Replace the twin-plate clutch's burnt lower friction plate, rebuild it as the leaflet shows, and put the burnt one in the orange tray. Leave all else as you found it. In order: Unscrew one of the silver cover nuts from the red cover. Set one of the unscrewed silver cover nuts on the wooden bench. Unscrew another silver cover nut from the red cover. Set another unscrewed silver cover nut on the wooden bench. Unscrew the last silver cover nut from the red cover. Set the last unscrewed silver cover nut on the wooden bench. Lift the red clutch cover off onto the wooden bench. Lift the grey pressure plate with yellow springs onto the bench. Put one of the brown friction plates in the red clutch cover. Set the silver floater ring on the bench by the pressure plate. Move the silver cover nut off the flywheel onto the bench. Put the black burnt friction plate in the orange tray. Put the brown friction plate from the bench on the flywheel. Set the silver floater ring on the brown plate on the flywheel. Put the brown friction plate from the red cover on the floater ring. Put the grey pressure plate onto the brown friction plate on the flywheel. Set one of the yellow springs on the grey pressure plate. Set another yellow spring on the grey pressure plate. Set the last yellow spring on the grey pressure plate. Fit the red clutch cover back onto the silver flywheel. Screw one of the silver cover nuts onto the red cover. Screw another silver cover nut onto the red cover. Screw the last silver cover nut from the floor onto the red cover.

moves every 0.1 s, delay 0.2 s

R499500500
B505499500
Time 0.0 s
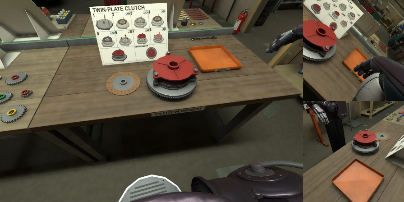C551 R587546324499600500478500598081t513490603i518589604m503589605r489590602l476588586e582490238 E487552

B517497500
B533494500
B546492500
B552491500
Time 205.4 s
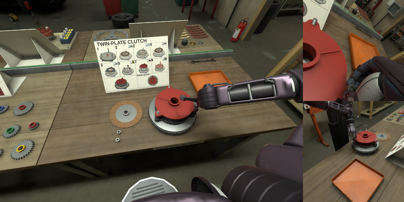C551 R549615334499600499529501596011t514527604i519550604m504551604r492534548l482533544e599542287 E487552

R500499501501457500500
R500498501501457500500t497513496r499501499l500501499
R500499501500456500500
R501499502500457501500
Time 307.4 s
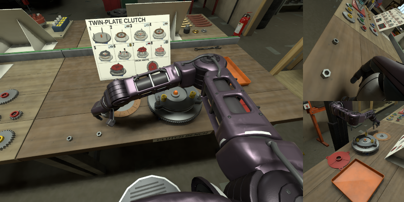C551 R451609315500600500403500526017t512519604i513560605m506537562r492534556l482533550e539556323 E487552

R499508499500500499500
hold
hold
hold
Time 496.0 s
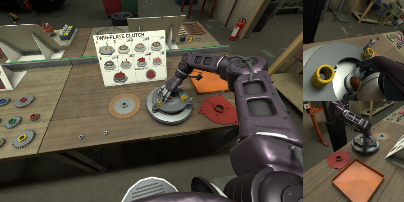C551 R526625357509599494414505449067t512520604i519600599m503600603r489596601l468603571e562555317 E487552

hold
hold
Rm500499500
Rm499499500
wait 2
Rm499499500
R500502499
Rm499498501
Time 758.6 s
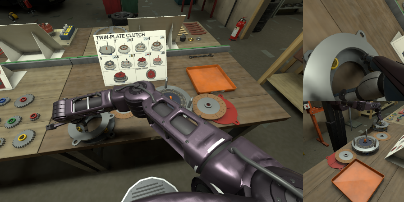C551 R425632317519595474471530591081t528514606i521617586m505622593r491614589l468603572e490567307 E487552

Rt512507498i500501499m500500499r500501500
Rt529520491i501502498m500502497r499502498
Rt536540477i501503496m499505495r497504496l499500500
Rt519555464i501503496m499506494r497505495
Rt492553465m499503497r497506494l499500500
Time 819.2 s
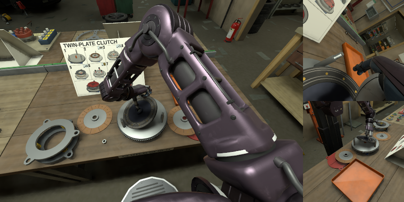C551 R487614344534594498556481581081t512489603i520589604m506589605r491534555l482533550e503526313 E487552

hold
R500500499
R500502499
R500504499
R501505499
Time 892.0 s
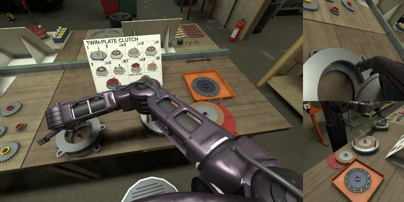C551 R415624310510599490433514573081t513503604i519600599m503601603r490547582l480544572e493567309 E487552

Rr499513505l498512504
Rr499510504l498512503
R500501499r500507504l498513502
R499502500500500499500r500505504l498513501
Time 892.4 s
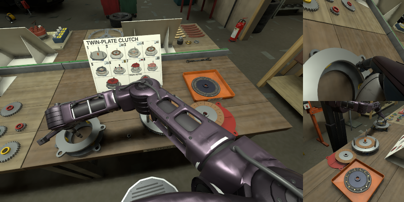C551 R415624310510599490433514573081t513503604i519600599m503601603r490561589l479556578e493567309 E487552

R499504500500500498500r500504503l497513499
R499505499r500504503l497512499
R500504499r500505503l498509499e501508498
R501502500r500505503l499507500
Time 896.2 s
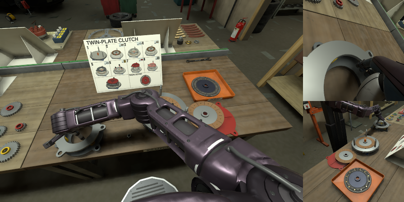C551 R415631309512599490433515573081t513503604i519600599m504601603r489596600l468603571e493575306 E487552

Rm499503499
Rm500504501
Rm501502502
R500500500m502502502
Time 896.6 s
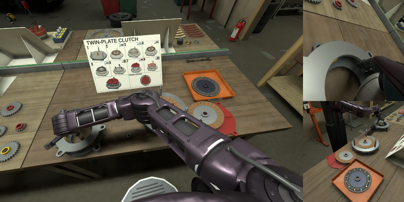C551 R415632310510599492433512573081t513503604i519600599m503600603r489596600l468603571e493575307 E487552

Rt500492500i501505497m501508497r499505498
Rt501480496m500514493
Rt502476494m498517490
Rt503478492m497516490
Rt506477491m496514491r500502499
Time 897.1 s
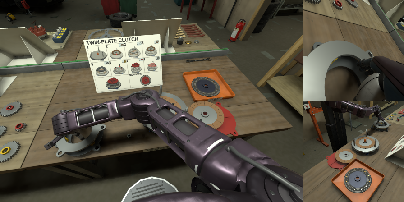C551 R415632310510599492433513573081t513496604i520604597m504604603r488600599l468603571e493575307 E487552

Rt510475489m495512491r500503498
Rt513475488m495510492r500504497
Rt515475487m494509492r500505497
Rt514475486m495512491r500508496
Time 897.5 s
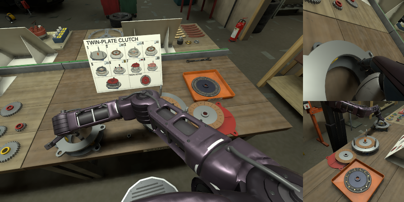C551 R415632310510599492433512573081t515494605i520604597m503603604r488599599l468603571e493575306 E487552

Rt513474484i500502498m495516490r499510495
hold
hold
hold
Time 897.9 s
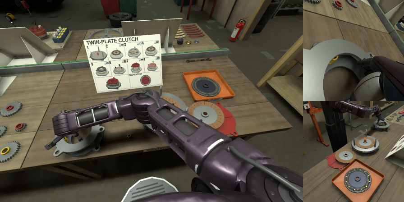C551 R415632310510599493432512573081t523494604i520604597m502601603r490599599l468603571e493575306 E487552

hold
R500497498
R500496498
hold
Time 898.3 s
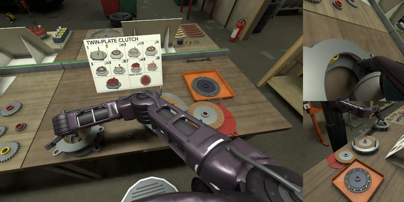C551 R415632310510599493433512573081t525493604i520603597m501602603r490599599l468603571e493575306 E487552

hold
R501495498
R501494498
R501493499
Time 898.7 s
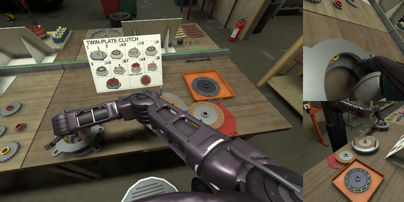C551 R415632309510599492433512573081t525493604i520603597m501601603r489599599l468603571e493575306 E487552

R500492499
R500491499501500501500
R500490499502500501500
R500491499503500501500
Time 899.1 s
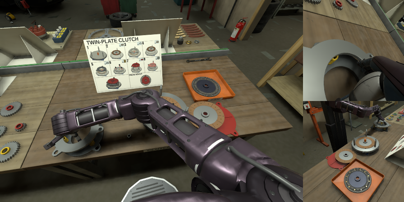C551 R415631309510599492433513573081t526493603i520603597m500601603r490599599l468603571e494575306 E487552

R501491499503500501500
R501492499504500501500
R501491499504500502500t502481492m504508498r498503498
R500492498503500502500t501481492i501507495m506508498r496505497
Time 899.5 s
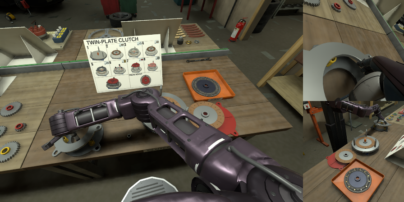C551 R415629309509599495433510573081t527492603i519603597m500602602r490599599l468603571e494574307 E487552

R500492499503500501500t500482492m508510496r495507496
R500493499503499501500t503484493i500507495m507516492r493512494
Rt505482491i499507494m504518489r493513493
R501495499501500501500t505479490i498507495m498516490r492514492
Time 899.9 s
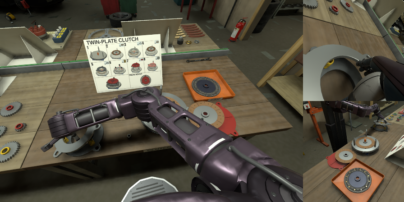C551 R415627309507600499433506574081t526494604i520602598m505602604r489597600l468603571e494573307 E487552

hold
hold
R501496499501500500500
hold
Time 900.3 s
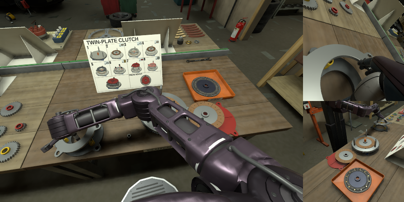C551 R415627309507600500432504574081t526500605i518606595m505607602r487600599l468603571e494573307 E487552

hold
R501497499500500500500
R502499498498500501500
R502501498497501501500
R502501498496501501500
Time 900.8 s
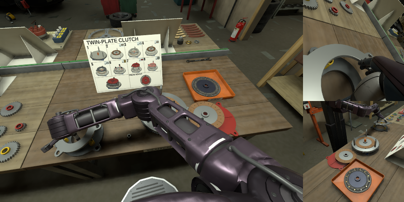C551 R415627309506600499432505573081t527500605i518606595m505607602r487600599l468603571e495573308 E487552

R503502499496500500500
R503502498496500500500
R503502498496500500500
R502497499497500501500
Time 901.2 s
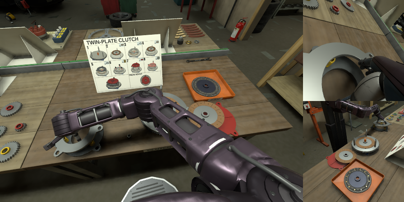C551 R416629309506600493433509573081t527500605i517607595m505608602r486600599l468603571e496575308 E487552

R502496499498500501500
R501497499499500499500
R500498499500500497500
R500498499501499496500
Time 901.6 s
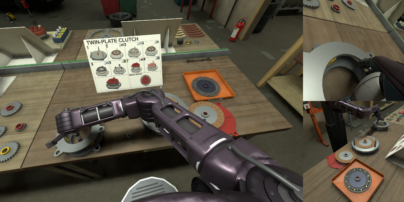C551 R416630308506599488433513573081t526500605i517607595m505608602r486600599l468603571e497576308 E487552

R500498498501499496500t491471489i504495503m495499499r504500499
R500498498501499496500t486472489i505492505m492499499r506500498
R500499499501499495500t486473488i506490505m490500497r508501498
R501500499501499495500t492476487i504495503m490508494r507505497
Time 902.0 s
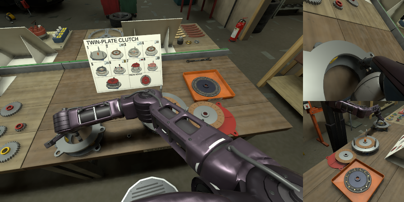C551 R416631308511599488433516573081t522497605i520604596m505603603r487598599l468603571e495575307 E487552

R501501499500499495500t498477487i500502499m493515491r502504499
R502502499500500495500t504476487i497506497m497518490r499502500
R502503499499500495500t495481491i496506496m504509497r497500500
R502502499499499495500t492483492m508511496r495500500
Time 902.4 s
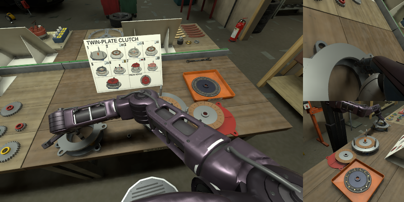C551 R416631309516598490433518572081t511493604i523599599m499600603r491601598l468603571e492574306 E487552

R501501499t489485492i498502499m510512495
Rt489486492m510516491r499500500
Rt492484492m507518489r502500500
Rt497480491m500516489
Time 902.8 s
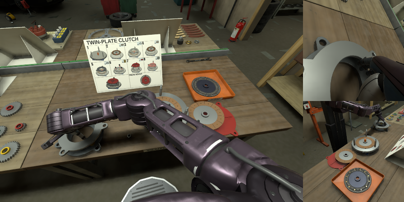C551 R417632309521597490434521572081t505496604i519605596m508605603r486601598l468603571e490574304 E487552

hold
hold
hold
R501497499
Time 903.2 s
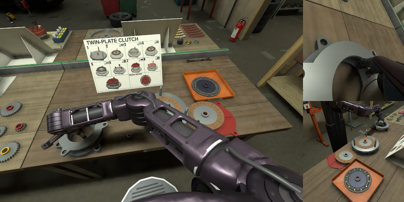C551 R417632309521597490434522571081t503497604i519605596m508606602r488601598l468603571e490574304 E487552

R501497498499501501500
R502497498498501503500
R502497497498501504500e506500504
R502497497498501504500e507500504
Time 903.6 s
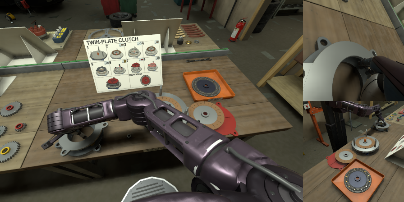C551 R417632308520597489434522572081t503497604i519605596m507606602r488601598l468603571e491574305 E487552

R501497497498501505500e507501504
R501496497498501505500e507502504
R502496497498501504500t483480486m492502498e506502504
R501496498498501503500m488502497e505501503
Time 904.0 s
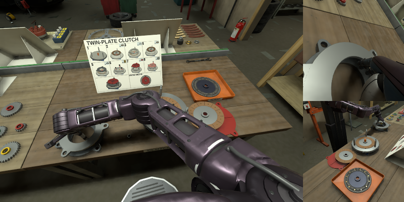C551 R417633307512598485433519572081t503497603i519605596m507606602r488601598l468603571e495576306 E487552

R502497499499501502500t484480485m487504495e503501502
Rt489481484i502502499m489509493e502500501
Rt492482485i504505496m496514491
Rt492484487i506507495m503516491
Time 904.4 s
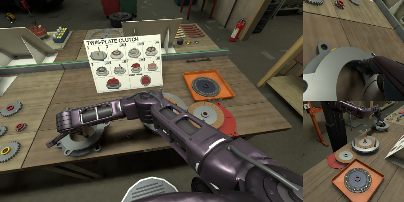C551 R417632307508598483433518572081t486495598i518601598m496602602r487601598l468603571e496577307 E487552

hold
hold
hold
Rt519487502i498505496m509503500
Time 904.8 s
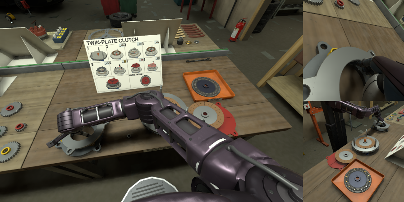C551 R417633307508598483433518572081t481497596i521603598m498606601r488601598l468603571e496577307 E487552

Rt519483500i496507495m513503500
Rt516479495i495507495m513503500
R500501497t502481493i498506495m511505497
R500498497t502481494i501506495m504507495
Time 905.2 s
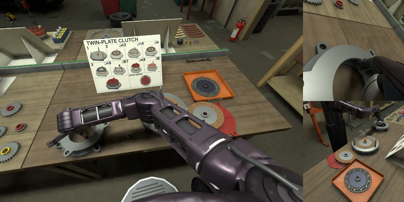C551 R417632307508598483433518572081t497497602i518605596m508606603r488601598l468603571e496577307 E487552

Rt502480493i503507495m498509493
Rt502479491i503507494m492507493
Rt502477490i504507495m487507493
Rt502476489i506506494m486510491
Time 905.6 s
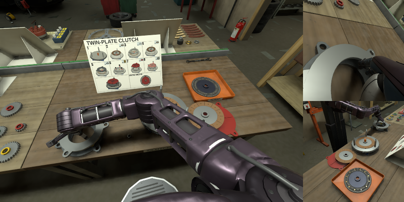C551 R417632307509598483433518572081t498497603i519606596m508605602r488601598l468603571e496577307 E487552

Ri507506495m486513491
hold
hold
Rt503481491i500498502m510502501
